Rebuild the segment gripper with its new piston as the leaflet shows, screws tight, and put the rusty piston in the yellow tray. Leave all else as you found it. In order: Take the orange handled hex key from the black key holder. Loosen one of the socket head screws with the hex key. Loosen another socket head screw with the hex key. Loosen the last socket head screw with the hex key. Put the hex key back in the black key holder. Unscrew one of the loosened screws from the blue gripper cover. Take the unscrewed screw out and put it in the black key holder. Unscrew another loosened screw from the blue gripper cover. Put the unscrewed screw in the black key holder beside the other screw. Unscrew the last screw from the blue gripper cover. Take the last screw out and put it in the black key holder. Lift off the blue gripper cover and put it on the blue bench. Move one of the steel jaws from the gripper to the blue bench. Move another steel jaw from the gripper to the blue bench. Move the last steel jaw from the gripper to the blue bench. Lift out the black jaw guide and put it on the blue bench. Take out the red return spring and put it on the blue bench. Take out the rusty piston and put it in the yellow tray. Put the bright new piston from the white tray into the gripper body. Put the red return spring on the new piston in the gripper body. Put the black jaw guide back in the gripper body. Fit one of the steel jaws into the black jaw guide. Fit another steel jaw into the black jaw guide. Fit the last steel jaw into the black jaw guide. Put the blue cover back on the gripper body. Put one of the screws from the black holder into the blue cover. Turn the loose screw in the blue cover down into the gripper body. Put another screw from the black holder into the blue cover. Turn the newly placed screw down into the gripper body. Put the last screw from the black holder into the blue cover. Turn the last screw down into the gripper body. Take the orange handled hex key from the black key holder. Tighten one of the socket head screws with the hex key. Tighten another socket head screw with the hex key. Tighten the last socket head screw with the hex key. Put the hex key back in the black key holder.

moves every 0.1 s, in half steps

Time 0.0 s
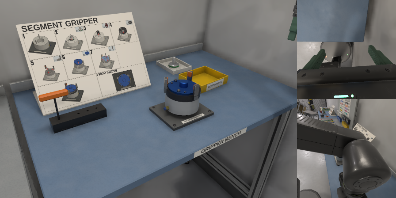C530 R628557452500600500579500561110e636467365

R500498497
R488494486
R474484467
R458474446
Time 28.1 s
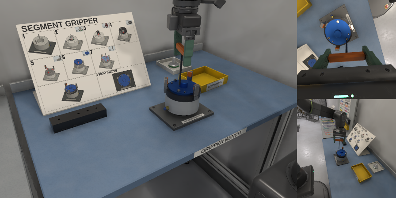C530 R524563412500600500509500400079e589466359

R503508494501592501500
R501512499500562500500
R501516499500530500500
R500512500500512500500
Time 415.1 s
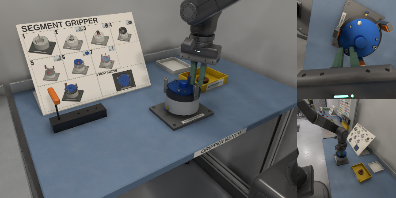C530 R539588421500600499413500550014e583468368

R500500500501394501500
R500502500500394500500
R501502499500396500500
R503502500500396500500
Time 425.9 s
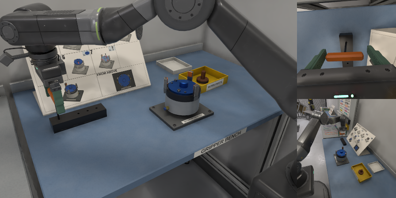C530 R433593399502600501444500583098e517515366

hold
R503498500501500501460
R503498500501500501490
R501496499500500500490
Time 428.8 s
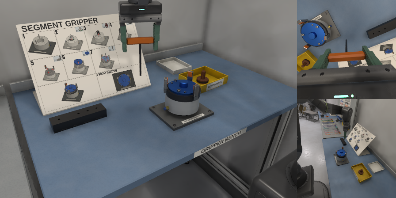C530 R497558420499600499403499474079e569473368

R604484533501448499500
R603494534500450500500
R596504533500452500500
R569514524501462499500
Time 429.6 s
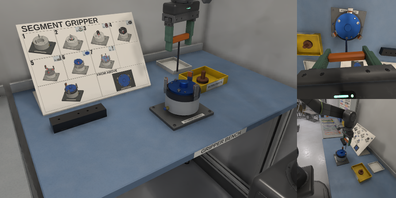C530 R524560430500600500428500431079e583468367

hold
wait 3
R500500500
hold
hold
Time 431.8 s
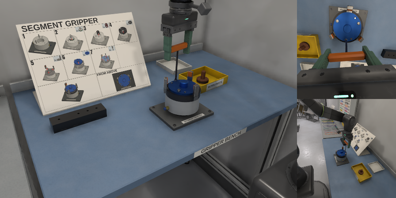C530 R523567429500600500427500431079e580469369

R501508499500552500500
R501504499500586500500
R501504499500604500500
R503504497499608501500
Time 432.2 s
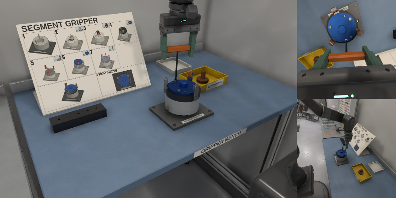C530 R523568430500600501402500480079e580469369

R501504499499608501500
R501502499497608500500
R500502500497608500500
R500502500500608500500
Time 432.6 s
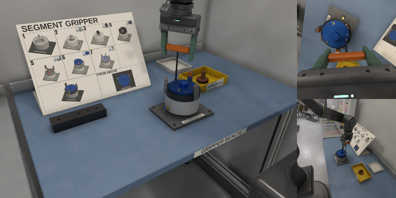C530 R523568430500600500417500556079e580469369

R501504499500608500500
R501504499501606501500
R501504499500606503500
R501504499499608501500
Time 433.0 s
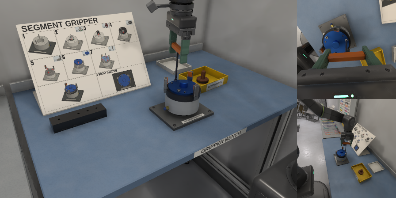C530 R524568430500600501482499598079e580469369

R503504500499608501500
R501502499500608500500
R501502499500608500500
R501502499500608500500
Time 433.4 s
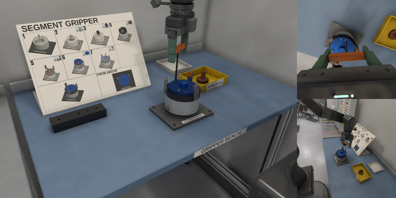C530 R524568430500600500558500582079e580469369

R501502499500608500500
R501502499500608500500
R501502499500608500500
R503502500499608501500
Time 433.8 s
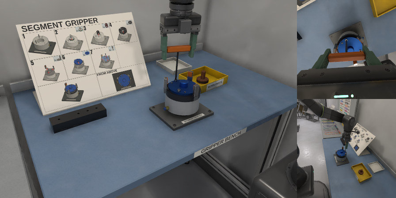C530 R524568429500600500599500516079e580469369

R501502499500608500500
R501502499500608500500
R501502499500606500500
R501502499500608500500
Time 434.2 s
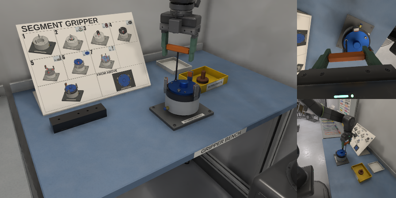C530 R524568429500600500581500441079e581469369

R501502499500608500500
R501502499500608500500
R501502499500608500500
R501502499500604500500
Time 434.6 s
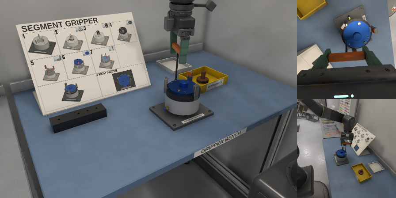C530 R523568429500600500523500403079e580469369

R501502499500586500500
R501502499500566500500
R501502499500546500500
R501502499499530499500
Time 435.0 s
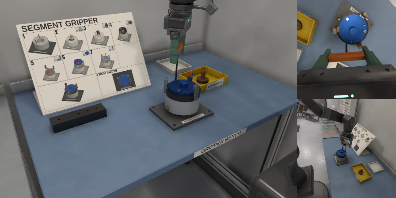C530 R523568429500600500466500406079e580469368

hold
R501502499499504501500
hold
hold
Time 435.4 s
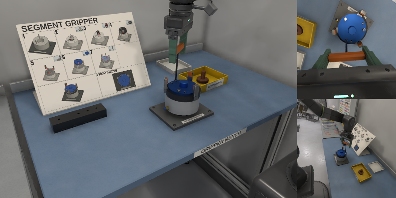C530 R523568429500600500458500409079e580469369

R501494499500490500500
R501488499500472500500
R503488497500440500500
R503494497500412500500
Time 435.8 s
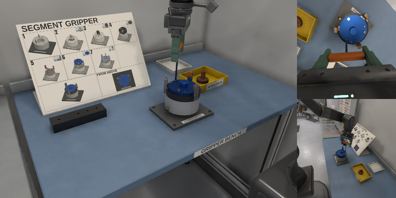C530 R523567429500600500480500402079e581469368

R503498500500400500500
R503498500500398500500
R503498500500398500500
R501498499500398500500
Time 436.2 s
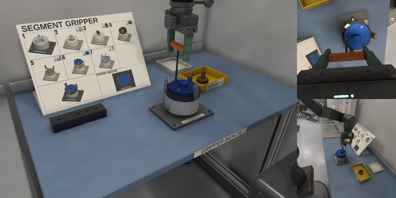C530 R524567429500600500552500415079e581469368

R501498499500398500500
R503500500500396500500
R503500500500396500500
R503498500500396500500
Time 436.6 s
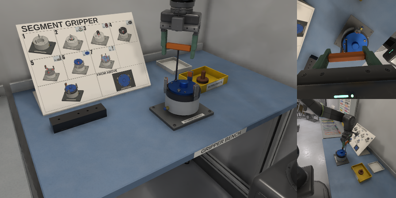C530 R524567429500600500597500475079e581469368

R501498499500398500500
R500498500500398500500
R500500500500396500500
R503500500500396500500
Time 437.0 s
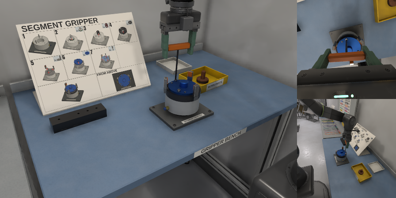C530 R523567430500600500591500541079e581469368

R503498500500396500500
R503498500501396501500
R500498500501398501500
R500498500500398500500
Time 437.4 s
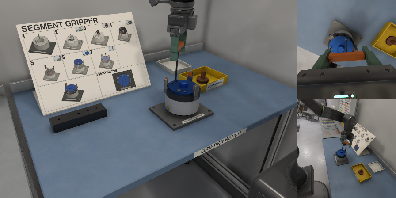C530 R524567430500600500528500596079e581469368

R500498500501396499500
R501500499500396500500
R501500499500396500500
R501500499500404500500
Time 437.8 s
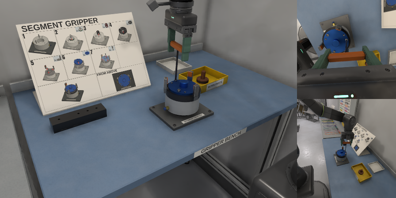C530 R523567430500600500453500588079e581469369

R501498499501440501500
hold
R501498499500496500500
hold
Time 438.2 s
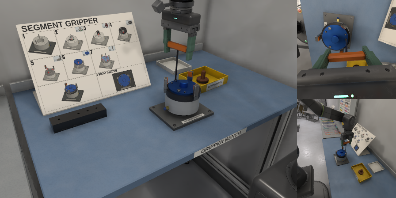C530 R523567430500600500431500572079e581469368

hold
R503502500
R503504500
R503508500500506500500
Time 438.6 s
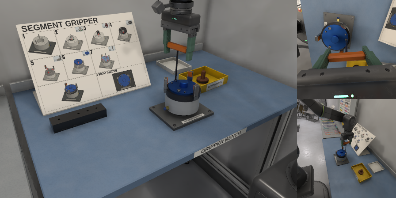C530 R523567430500600500431500572079e581469369

R503510500500518500500
R503508500500546500500
R503504500500576500500
R503502500500590500500
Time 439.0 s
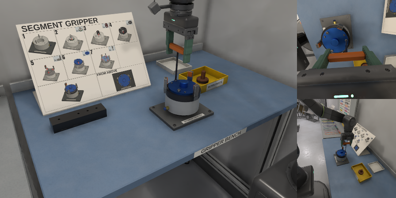C530 R523568430500600500450500587079e580469369

R503502500500592500500
R501502499500592500500
R501502499500594500500
R501502499500594500500
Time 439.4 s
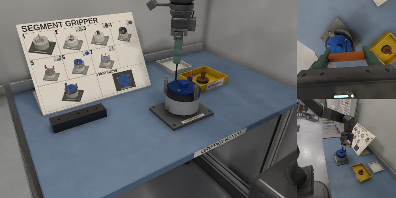C530 R524568430500600500516500599079e580469369

R501502499500592500500
R501502499500592500500
R503502500500590500500
R503502500500578500500
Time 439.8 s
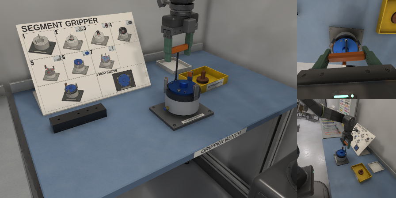C530 R524568430500600500580500560079e580469369

R503502500500564500500
R503502500500546500500
R503502500500530500500
R503502500501516499500
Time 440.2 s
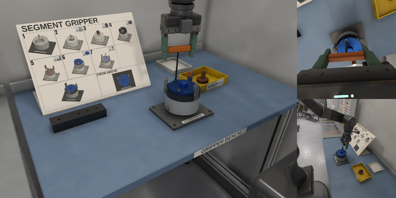C530 R524568430500600500596501529079e580469369

hold
hold
hold
R503502500500530500500
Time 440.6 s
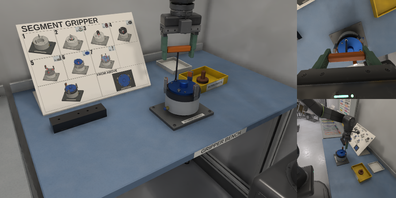C530 R524568430500600500596500526079e580469369

R503502500500562500500
R503502500500576500500
R501502499501576499500
R501502499501576499500
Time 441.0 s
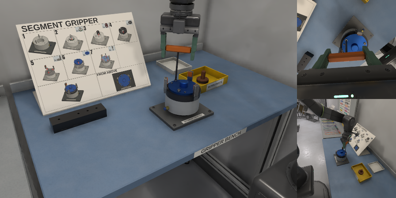C530 R524568429500600500596500472079e580469369

R503502500500576500500
R504502498500570500500
R504502498500562500500
R503502497500548500500
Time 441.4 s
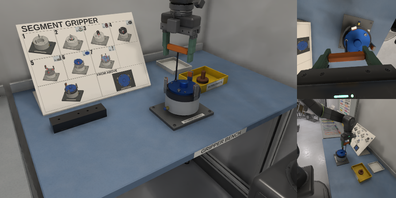C530 R523568429500600500573500432079e580469369

R504502498500534500500
R504502498500520500500
hold
hold
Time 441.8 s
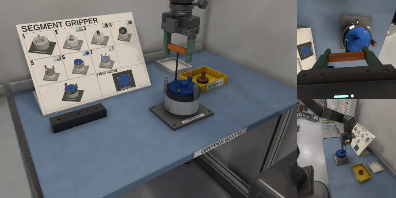C530 R523569429500600500567500425079e580469369

R504492498500492500500
R504482498500476500500
R504476498500446500500
R504480496500420500500
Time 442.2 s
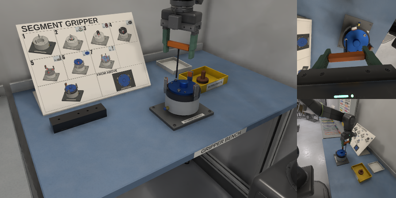C530 R524565429500600500585500447079e582469368

R503488491500404500500
R501488487500396500500
R501490484500392500500
R501490484500392500500
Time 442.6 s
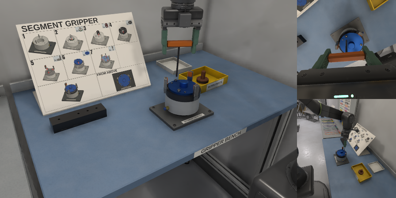C530 R524563427500600500598500522079e583468366

R502492486500392500500
R502494486500392500500
R502494483500392500500
R501494482500392500500
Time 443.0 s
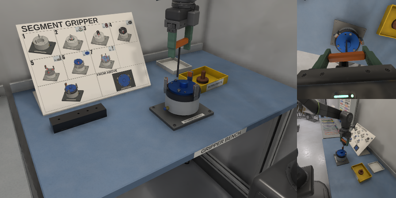C530 R524562423500600500552500586079e585468364

R501494482500392500500
R501496484500390500500
R501496484500390500500
R502498483500392500500
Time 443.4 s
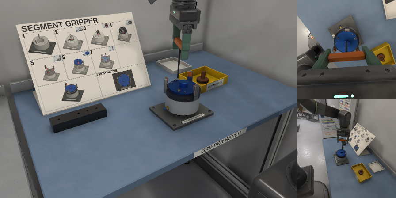C530 R524561420500600500473500596079e586467363

R502498483500392500500
R502498483501392501500
R501500484501392501500
R501502484500392500500
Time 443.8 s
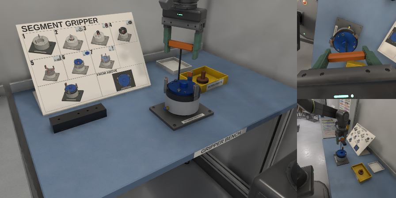C530 R524562417500600500412500547079e588466361

R501502484499392499500
R502502483500392500500
R502502483500390500500
R502504486500392500500
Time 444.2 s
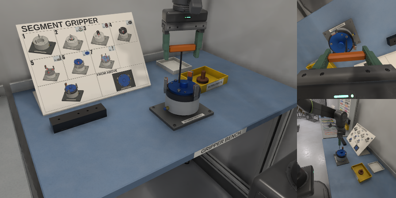C530 R524562413500600500402500478079e589466359

R503506489499400501500
R503510491499410501500
R501514496500440500500
R500516497500470500500
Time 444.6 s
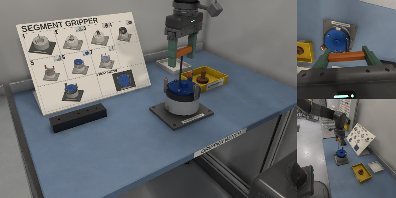C530 R524565412500600500435500424079e589466359

R501510499
hold
R501500501
hold
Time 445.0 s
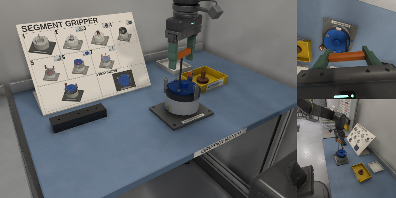C530 R524566412500600500437500422079e588466359

R500500500500498500500
R501498499
R501500499
R503504500
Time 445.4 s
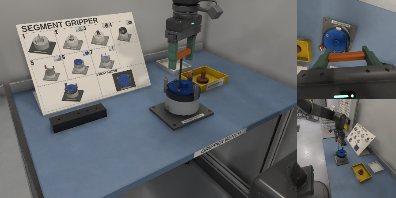C530 R524566412500600500438500422079e588466359

R503510500500504500500
R501512499500510500500
R499510499500534500500
R501504499500570500500
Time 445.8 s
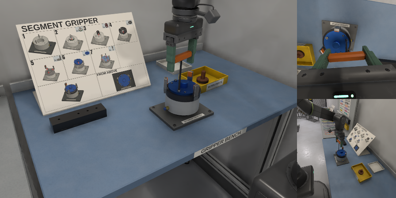C530 R524568412500600500424500435079e587466360

R501502499500596500500
R501502499499606501500
R500502500499608501500
R500502500499608501500
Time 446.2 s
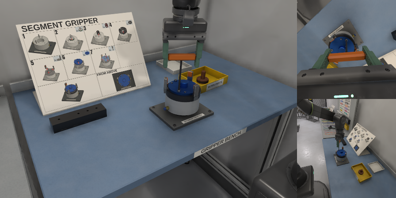C530 R524568412500600500400500506079e587466360

R500502500500608500500
R501502499500608500500
R503502500499608501500
R503502500499608501500
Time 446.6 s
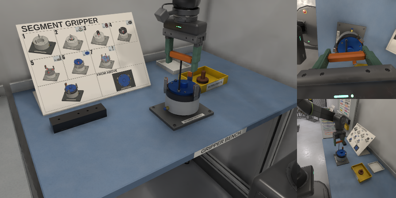C530 R524568412500600500435500576079e587466360

R503502500500608500500
R501504499500608500500
R503504500500608500500
R503504500500608500500
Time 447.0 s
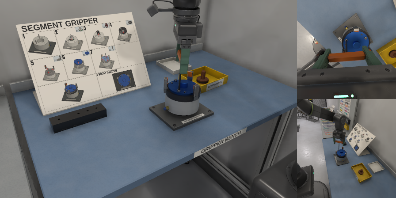C530 R524568412500600500509500600079e588466360

R503504500500608500500
R503504500500606500500
R503502500500606500500
R503502500500608500500
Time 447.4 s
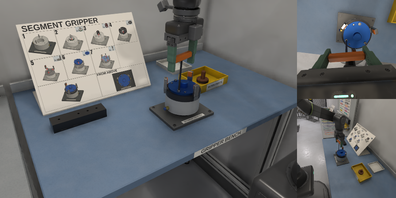C530 R524568412500600500577500564079e588466360

R503502500500608500500
R503502500500608500500
R501504499500608500500
R501504499500608500500
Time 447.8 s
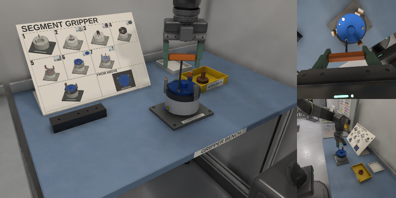C530 R524568412500600501599500490079e588466360

R503504500500608500500
R503504500500608500500
R503504500499608499500
R503504500499608499500
